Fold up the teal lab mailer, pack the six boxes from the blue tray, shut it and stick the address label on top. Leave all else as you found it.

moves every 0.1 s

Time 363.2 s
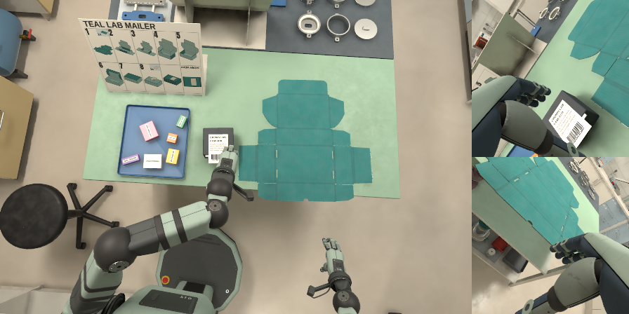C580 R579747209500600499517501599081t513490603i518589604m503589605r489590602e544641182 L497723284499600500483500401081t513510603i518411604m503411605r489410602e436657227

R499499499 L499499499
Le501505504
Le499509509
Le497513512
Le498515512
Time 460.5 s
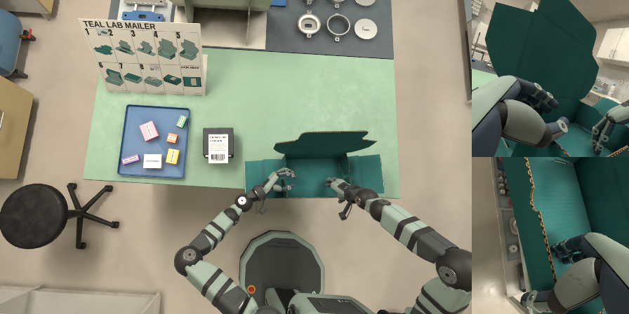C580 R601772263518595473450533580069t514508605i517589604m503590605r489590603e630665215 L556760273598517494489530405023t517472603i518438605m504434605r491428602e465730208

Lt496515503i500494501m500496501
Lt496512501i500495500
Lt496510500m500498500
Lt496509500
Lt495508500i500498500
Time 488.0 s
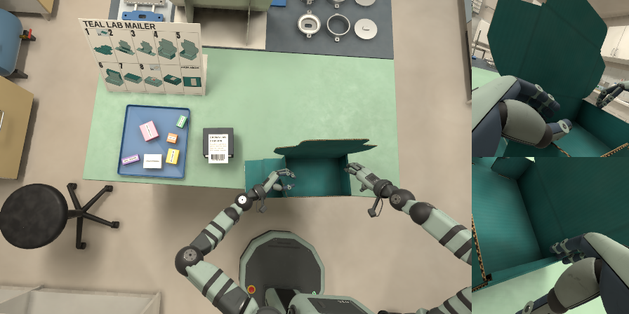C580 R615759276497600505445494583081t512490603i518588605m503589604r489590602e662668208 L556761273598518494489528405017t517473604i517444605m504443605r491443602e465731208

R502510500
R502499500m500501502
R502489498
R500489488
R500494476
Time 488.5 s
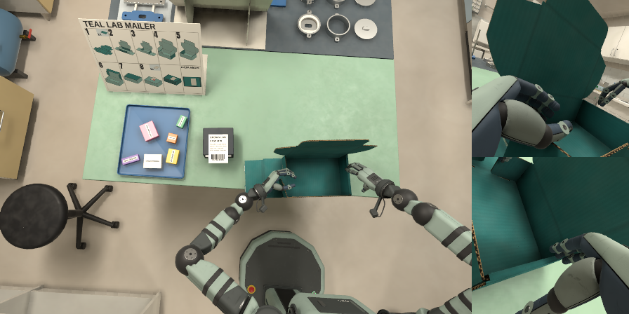C580 R615756275498600503445496583081t512489603i518588605m503590606r489590602e662666206 L556761274598518493488528405019t517474604i517444605m504443605r491444601e465731208

R501500470
R501502472
R501507482 L500509500
R500511493
R500514500
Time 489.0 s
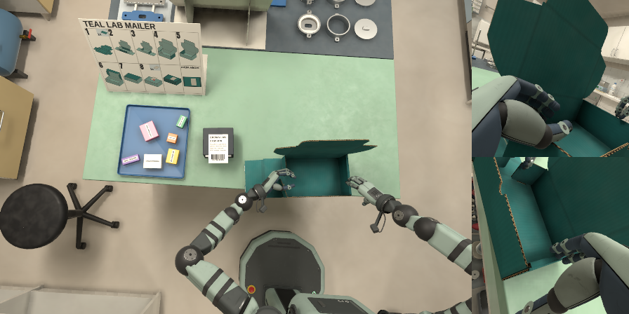C580 R616758264498600503445496583081t512489603i518588605m503590606r489590602e665664202 L556761274598518493489528405019t517474604i517444605m504443605r491444601e465731208

R500514500
R502514499m500501500
R502511500
R502499501
R501488501
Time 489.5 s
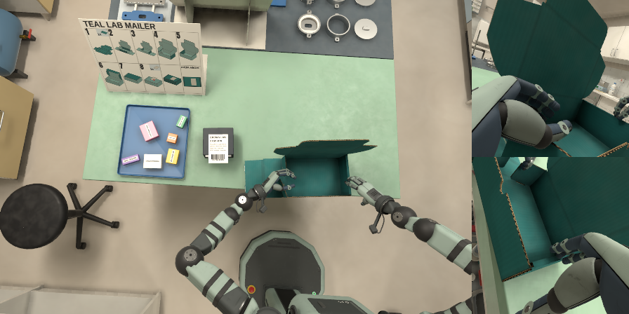C580 R615759264497600506445493583081t512489603i518588605m503590604r489590602e666665202 L556761273598518493488528405018t517474604i517444605m504443605r491443602e465731208

R500487501m500499502
Rm500499500
hold
hold
hold
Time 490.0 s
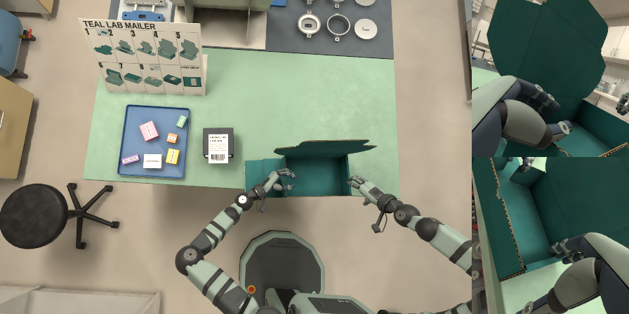C580 R616755264498600503445496583081t512489603i518588605m503589605r489590602e665662200 L556761274598518493488528405019t517475604i517444605m504443605r491444601e465731208

hold
hold
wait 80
R491499512500492500500 L493498498501501502500t496504501i500499501m500499501r499497501
R482499524499484499500 L486488496505502507500t496514502i500489502m500489502r499488503
R474499534499478498500 L479487494514504516500t497527501i500478502m500477502r499481502
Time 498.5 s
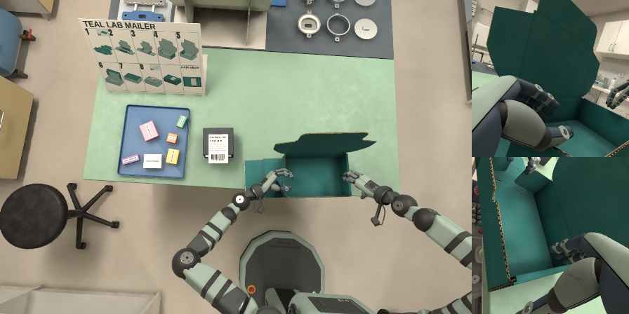C580 R611755271499600501433498574081t512489603i518588605m503589605r489590602e662664204 L553759273596526493484532407034t513483606i517437607m504437606r490436604e463728206

R470497537499474499500 L475493490523506525500t499531498i500474499m500474500r499476500
R468497536499472500500 L472498487527507531500t499524496i500480497m500478498
R467498532498471500500 L472500487528507532500t498517495i500488497m500488498r500486498
R462502521495469501500 L471499488528507532500t499511496
R460508509492470502500 L470499490528508532500t500505499r500495499
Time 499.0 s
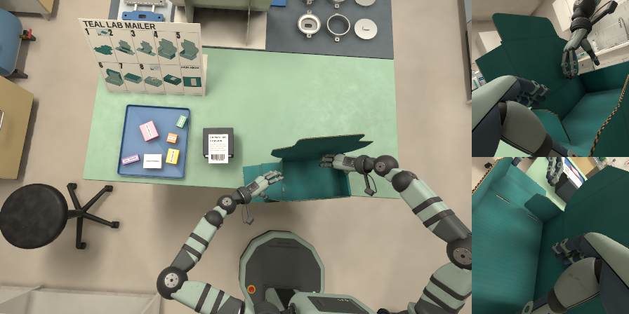C580 R593756287499600495405501530081t512489603i518588605m503589605r489590602e647676221 L537760268569572507450554433081t513514601i517410604m504411605r490411602e455716194

R470522501493478502500 L470499490527508532500t500499501
R484535499496488502500 L471499487524509529500t500496502
R496541499499495501500 L473506477515512521500
R500539499 L475513468506515512500t500497501
R501531499 L479521464501515505500
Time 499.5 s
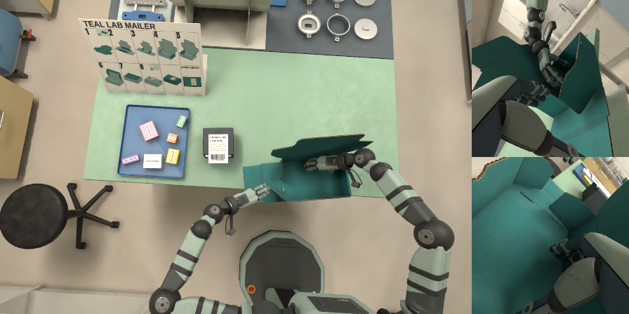C580 R586773287499599489401500514081t512489603i518588605m503589605r489590602e638694230 L521764258542588520420547463081t513511603i517410604m504410605r490410602e451714181

R500522499 L485527465500513501500
R501512499 L496536468502510495500
R502509498 L506544475503508490500
L509552489503509486500
Rm500500502 L507556500503511484500e514521552
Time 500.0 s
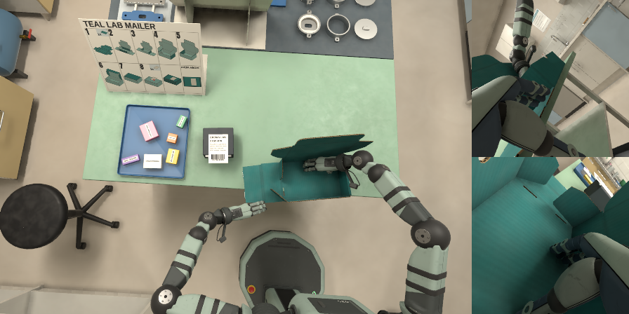C580 R586776287497600491401498514081t512489603i518588605m504590604r489590602e638697231 L521785246558580514423560480081t513510603i517410604m504410605r490410602e451718182

L505553504504511485500
L506547506503509488500
Rm499501502 L513533520500505494500r498514507
L518521533r498525513
R502509498 L515511530r498533519
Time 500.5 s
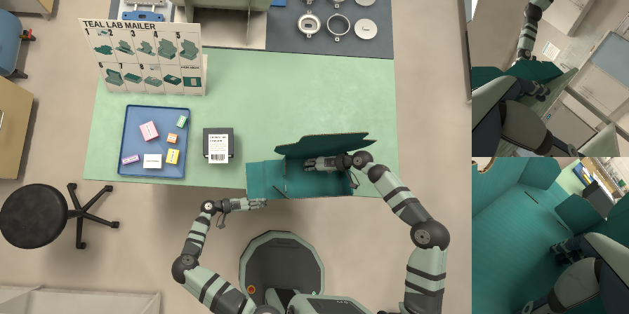C580 R586776287497600492401498515081t512489603i518588605m501587605r489590602e638698231 L525798253574566513434575494081t513510603i517410604m504410605r495380583e462736201

Rm502504501 L510509517r495538521
Rm502505501 Lr494541522
Rm503505501 Lr494547522
Lr493550522
Rm504504501 Lr493554521
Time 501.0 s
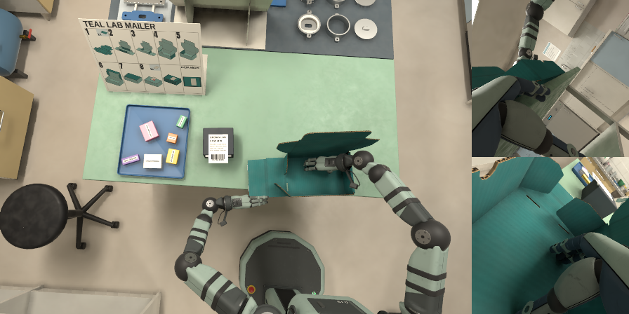C580 R586776287496600492401497515081t512489603i518588605m501589606r489590602e638698231 L525798254575565513435576495081t513510603i517410604m504410605r495381584e464738202

Rm504504501 Lr493556521
Rm505504500
Rm505503500 Lr492555520
hold
Lr492555520
Rm504500501
Lr492555520
Rm503499501
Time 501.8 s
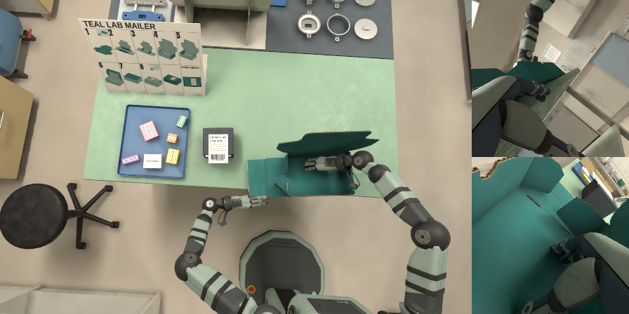C580 R586776287496600492401498515081t512489603i518588605m504593605r489590602e638698231 L525798254575565513435576496081t512510603i517410604m504410605r493382585e464738202

Rm503498501
Rm502497501 Lr493556519
Rm502496501 Lr493556519
Rm501496501 Lr493556519
Rm501495501
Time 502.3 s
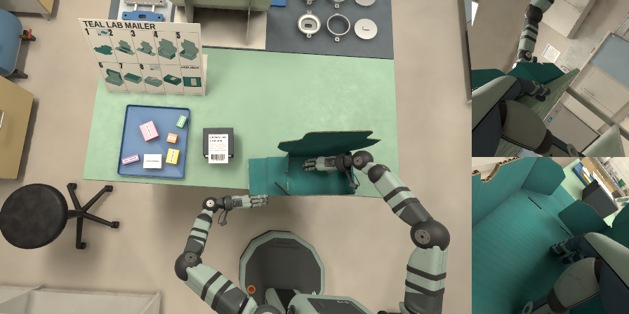C580 R586776287497600492401498515081t512489603i518588605m504593604r489590602e638698231 L526797254575565513435576497081t512510603i517410604m504410605r488382585e464738203

Rm501495502 L503511507492498506500
Rm501494502 Lr495555519
Rt501501500 Lr496555519
Rm501494502
Rm501493502
hold
Rm501493502
Rm501492502
Rm501492503
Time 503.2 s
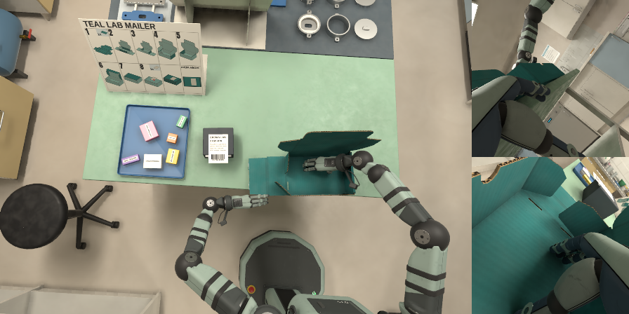C580 R586776287497600492401498514081t513490603i518588605m503591604r489590602e638698231 L526798254575565513435576497081t512510603i517410604m504410605r487382585e464738203

hold
hold
Rm502493502 Lr498555519
hold
Rm502492502 Lr498554519
Lr498555519
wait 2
Lr498554519
Lr498555519
Lr499555519
hold
Lr499554519
Lr499555519
Rm502492501
hold
Lr498554519
Lr498555519
Rt499500500
hold
Rm502492502 Lr498554519
Lr498555519
Rm503492503
hold
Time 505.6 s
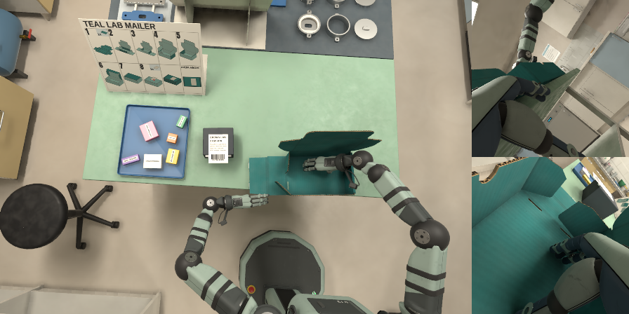C580 R586776287496600492401498514081t512490603i518588605m504590605r489590602e638698231 L526797255575565513435576497081t512510603i517410604m504410605r487382585e464738203

Lr498554519
Rm502492502 L502510505r498555519
L501501502
L499490498r499555519
L497479493493497508500
L494472487492495511500
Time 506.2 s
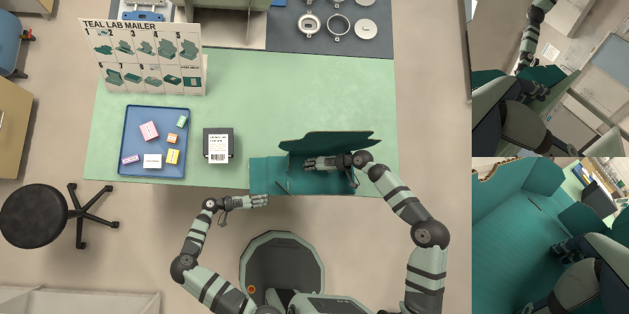C580 R586776287496600492401497514081t512490603i518588605m505590605r489590602e638698231 L526791253573567512433574495081t512510603i517410604m504410605r484399598e460730201

Rm500492502 L492468481492492515500r503543506e475458456
L495462478494490518500r502506501
Rm499492502 L500466479493489522500r503484500
Rm499493502 L506477486490489526500r502479499
Rm499493502 L509485492488489528500r503483498
